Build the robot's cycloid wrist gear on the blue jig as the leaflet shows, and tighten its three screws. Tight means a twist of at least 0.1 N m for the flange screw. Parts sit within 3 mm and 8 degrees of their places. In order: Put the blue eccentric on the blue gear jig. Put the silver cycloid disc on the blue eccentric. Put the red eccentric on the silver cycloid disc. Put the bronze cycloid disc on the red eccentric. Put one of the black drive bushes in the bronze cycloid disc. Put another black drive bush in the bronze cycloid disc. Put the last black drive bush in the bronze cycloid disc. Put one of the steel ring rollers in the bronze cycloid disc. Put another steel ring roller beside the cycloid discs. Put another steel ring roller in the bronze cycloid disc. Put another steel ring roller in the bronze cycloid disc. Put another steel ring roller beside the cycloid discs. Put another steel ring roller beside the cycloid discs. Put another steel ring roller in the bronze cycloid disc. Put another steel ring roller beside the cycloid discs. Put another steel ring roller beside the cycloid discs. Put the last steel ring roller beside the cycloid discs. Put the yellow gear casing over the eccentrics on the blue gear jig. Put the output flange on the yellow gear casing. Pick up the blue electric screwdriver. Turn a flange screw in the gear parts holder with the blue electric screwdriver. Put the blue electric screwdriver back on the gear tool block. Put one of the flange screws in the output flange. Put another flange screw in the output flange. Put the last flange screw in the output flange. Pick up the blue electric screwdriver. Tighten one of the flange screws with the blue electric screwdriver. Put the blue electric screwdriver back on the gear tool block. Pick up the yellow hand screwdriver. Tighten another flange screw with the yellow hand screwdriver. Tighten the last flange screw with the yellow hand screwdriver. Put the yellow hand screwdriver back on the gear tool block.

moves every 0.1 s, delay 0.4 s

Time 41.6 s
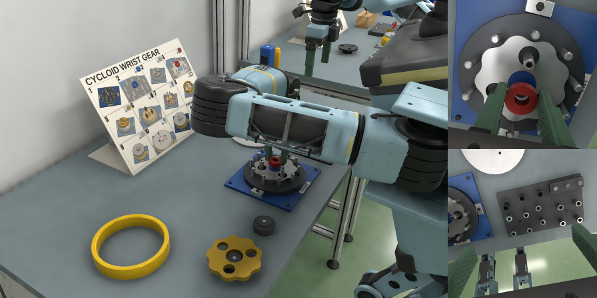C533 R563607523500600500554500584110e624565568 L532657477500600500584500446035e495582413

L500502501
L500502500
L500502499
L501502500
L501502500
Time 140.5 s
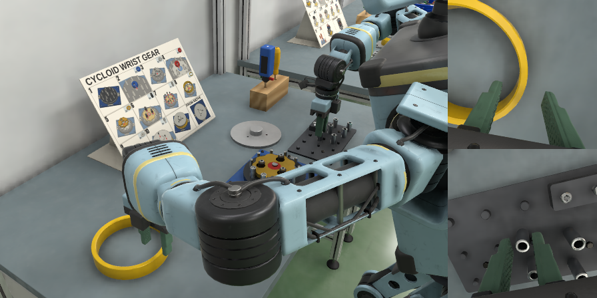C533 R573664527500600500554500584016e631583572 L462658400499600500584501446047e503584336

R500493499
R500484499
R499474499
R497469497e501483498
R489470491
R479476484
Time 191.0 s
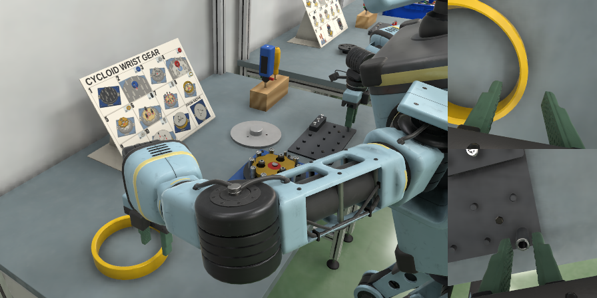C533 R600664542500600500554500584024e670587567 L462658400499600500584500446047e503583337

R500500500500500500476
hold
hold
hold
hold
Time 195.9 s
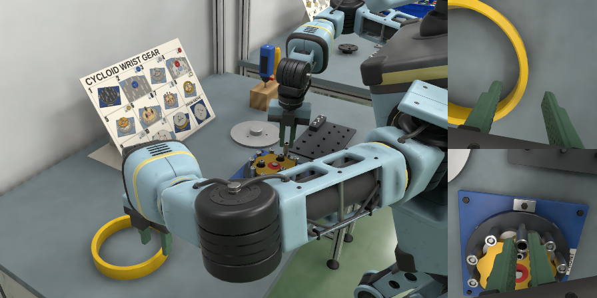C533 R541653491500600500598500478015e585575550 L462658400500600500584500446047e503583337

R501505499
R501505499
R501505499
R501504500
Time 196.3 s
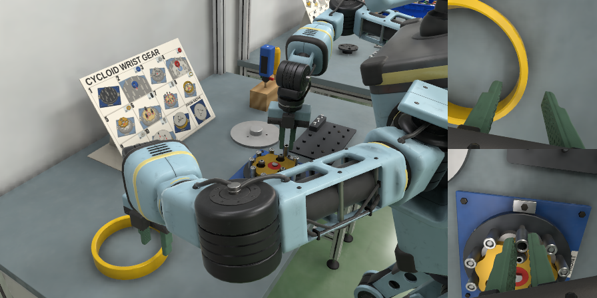C533 R541655491500600500598500478015e585576550 L462658400500600500584500446047e503583337

R501504500
R501504500
R501504500
R501505500
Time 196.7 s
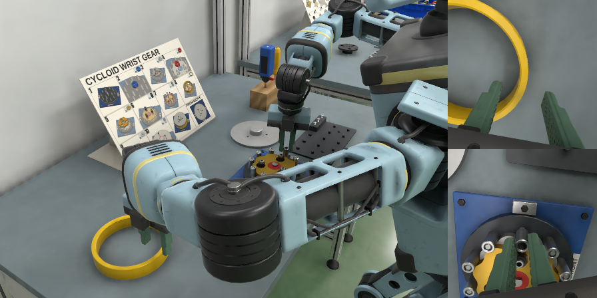C533 R541657491500600500598500478015e584577550 L462658400500600500584500446047e503583337

R501505500
R501503500
hold
R501501500
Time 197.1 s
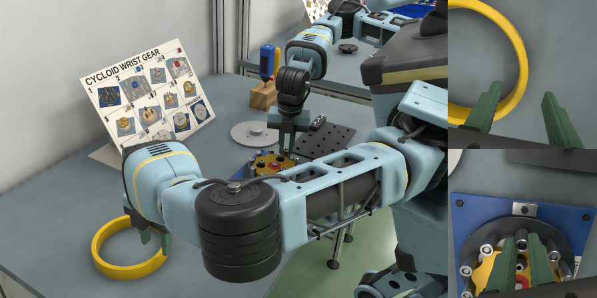C533 R541658491500600500598500478015e584578550 L462658400500600500584500446047e503583337

hold
hold
R501501500500500500514 L500500500500500500477
R501501500500500500509
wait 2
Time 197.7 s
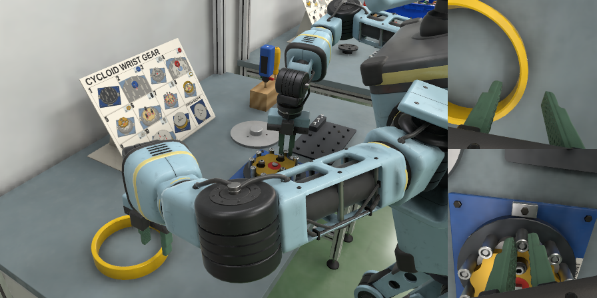C533 R541659491500600500598500478015e584579550 L462658400500600500584500446047e503583337

hold
hold
hold
hold
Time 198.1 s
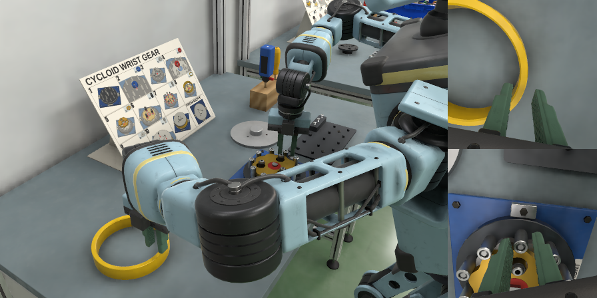C533 R541659491500600500598500478024e584579550 L462658400500600500584500446024e503583337

R500495500
R500488500
R499483503500496500500
R497483509500491500500
R494487515500487500500e508491505
R492495519500484500500
R492499520500482500500
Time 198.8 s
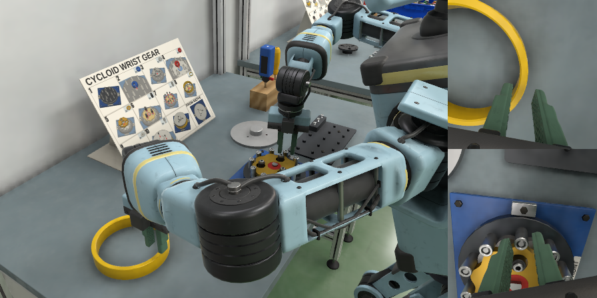C533 R541656491500600500598500479024e585577550 L462658400500600500584500446024e503583337

R493501520500482500500
R492500520500482500500
R492501520500481500500
R492501520500481500500
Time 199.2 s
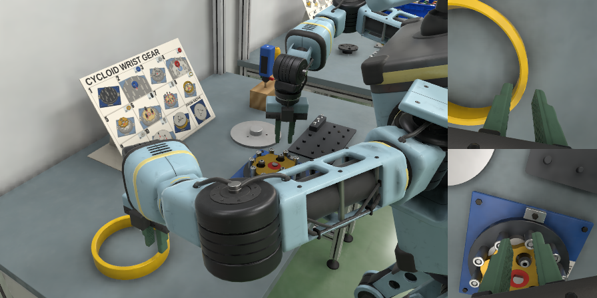C533 R538652498500600500600500500024e589575553 L462658400499600500584501446024e503583337

R493500520500482500500
R493499520500482500500 L500501500
R492499521500482500500 L500503500
R492500521500482500500 L500505500
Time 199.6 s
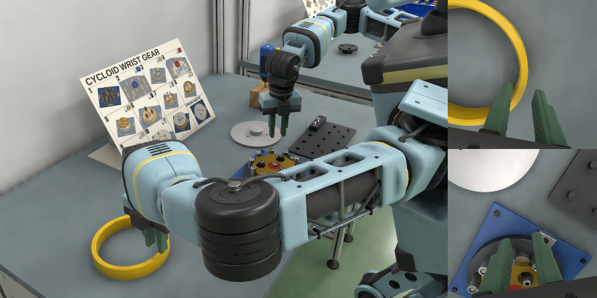C533 R535652506500600500596500528024e592576555 L462658400500600500584500446024e503583337

R491500520500482500500 L500507500
R491500520501482500500e502499502 L500509500
R492501521501482500500 L500510500
R492501521500481500500 L500511500
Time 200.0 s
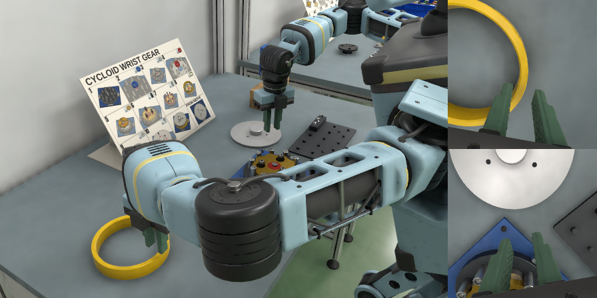C533 R532652515500600499585500552024e594578557 L462658400499600500584501446024e503583337

R492499520500481500500 L499510501
R493501519500482500500 L500511500
R492502520500482501500 L500511500
R493504519500483500500 L500511500
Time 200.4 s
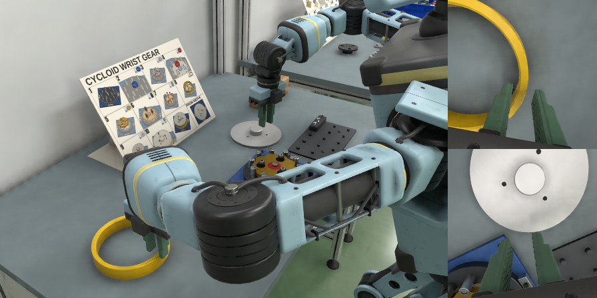C533 R528652524500600500568500573024e595578558 L462662400500600500584500446024e502585338

R494507517500484500500 L500509500
R495512512500488500500 L500507500
R498517507 L500505500
R500515502 L500504500
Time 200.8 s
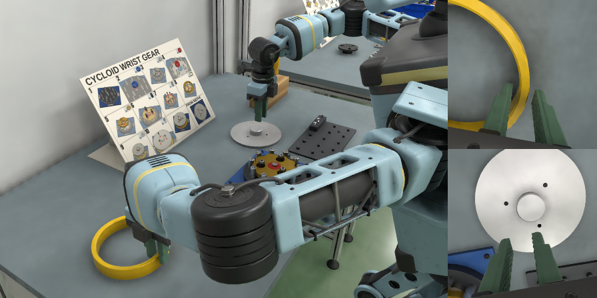C533 R525652533500600500545500589024e595580559 L462667400500600500584500446024e502586339

R500507500
hold
hold
L500500500500500500476
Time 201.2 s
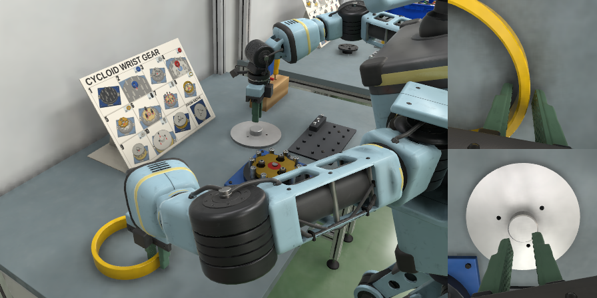C533 R523658537501600499533500595024e594584558 L462670400500600500584500446024e501587339

R500500500500499500500
hold
hold
hold
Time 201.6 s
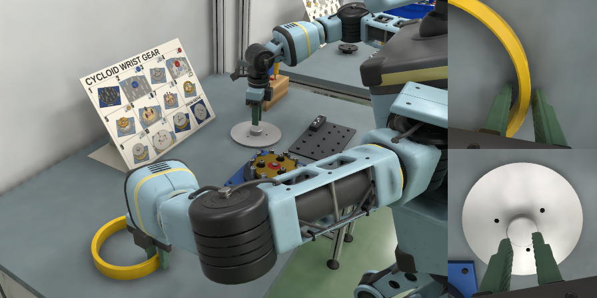C533 R523659537500600500533500594024e594584558 L462670400500600500584501446018e501587339

hold
L500498500
L500497500
L499495500500500500500
L499493501
L499491502
L500491501
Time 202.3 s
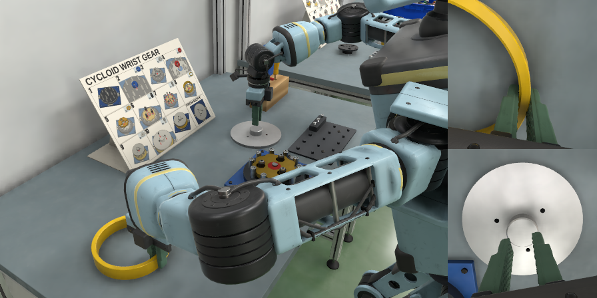C533 R523659537500600500532500595024e594584558 L462670400500600500584500446010e501587339

L500490500
L500491500
L500493500501500502500
L500496500
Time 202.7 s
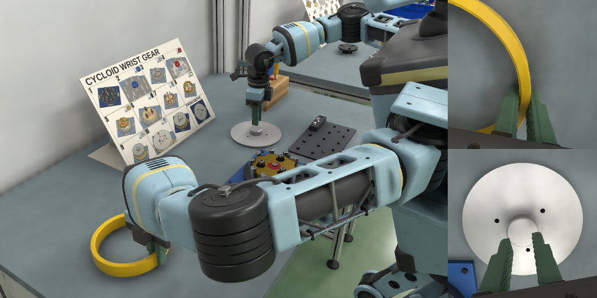C533 R523659537500600500532500595024e594584558 L462667400501600499584499446010e501586339

L500497500
hold
hold
hold
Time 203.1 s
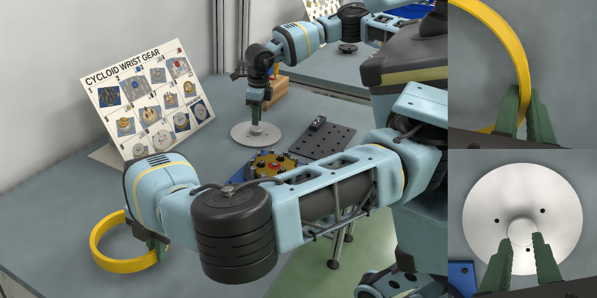C533 R523659537500600500532500595024e594584558 L462665400500600500585500447010e502586338

R500500500500500500530 L501494502
L503490505
L504485507
L505481509
L509478512e499490502
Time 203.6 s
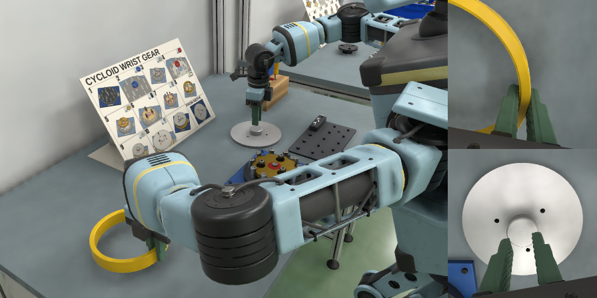C533 R523659537500600500532500595033e594584558 L463664400500600500585500447010e502585338

Re500496499 L515479515
L524485517
L531492518
L535498517
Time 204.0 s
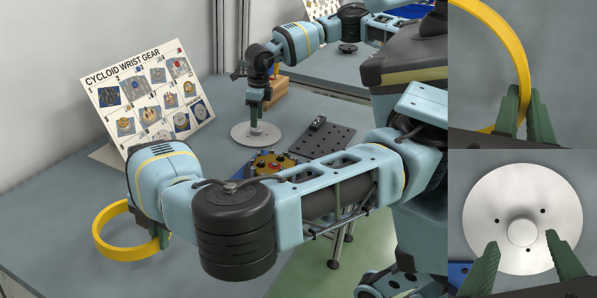C533 R523659537500600500532500595054e594584558 L465657404500600500585500447010e502583339

L534496518
L534496518
L535497518
L535497518
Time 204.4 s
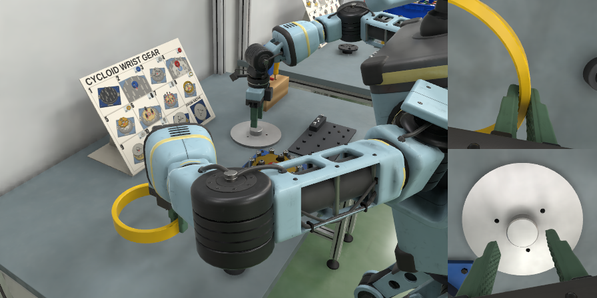C533 R523659537501600500532500595054e594583558 L477653411500600499585500447010e501581340

L535497517
L535497517
L534497518
L533497518e491495522
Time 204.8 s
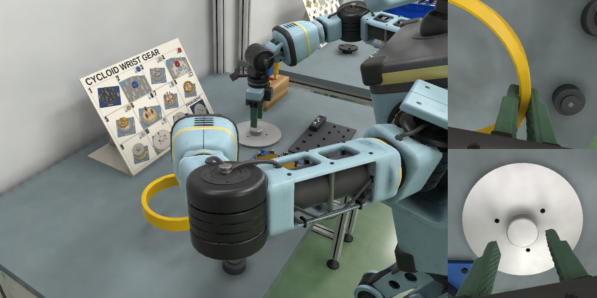C533 R523659537500600500532500595054e594583558 L492652419500600499585500447010e499580344

L533497518
L531497521
L528497525
L528499526e492496539
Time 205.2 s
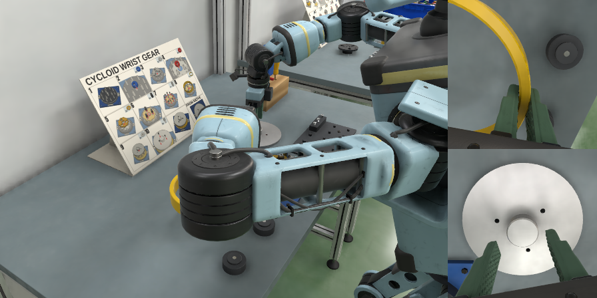C533 R523659537500600500532500595054e594584558 L507651427500600500585500447010e495579353

L527498527
L526498527
L526500527
L526499526e501499542
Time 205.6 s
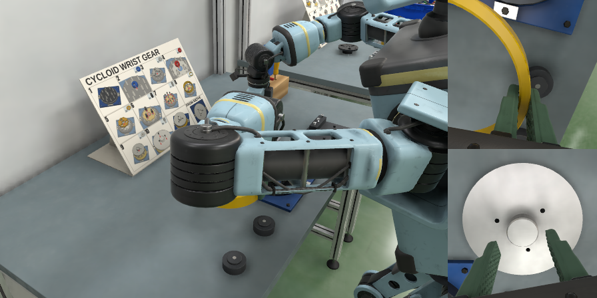C533 R523659537501600500532500595054e594584558 L520651437500600499585500447010e491578368

L527498527
L527498527
L526498527e508499541
L524498525
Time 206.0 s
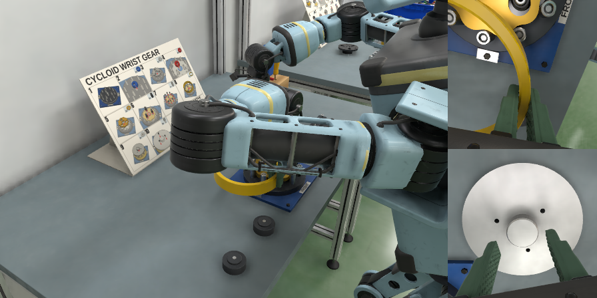C533 R523659537501600500532500595054e594584558 L532651448500600499585500447010e490578386

L523499522
L519503518
L514506515
L507508508502500501500
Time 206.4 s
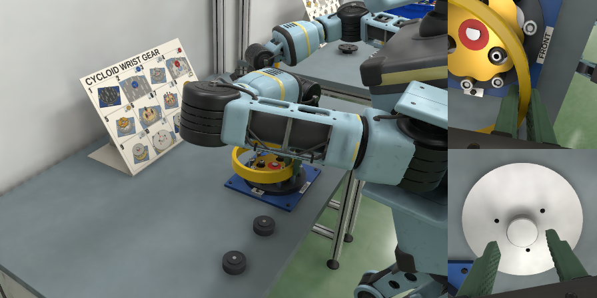C533 R523659537500600500532500595054e594583558 L543651460500600499585500447010e493578404

L502508502
L499505500
hold
hold
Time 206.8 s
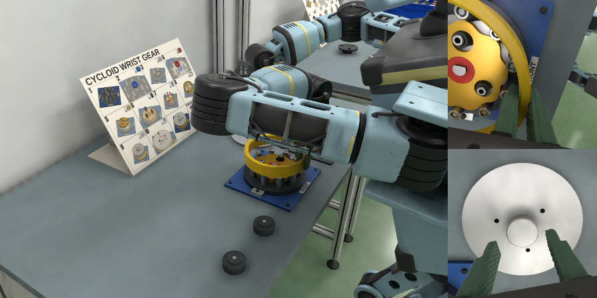C533 R523659537500600500532500595054e594583558 L549654466500600500584500446010e496581413

hold
hold
L500499501
hold
L499500501
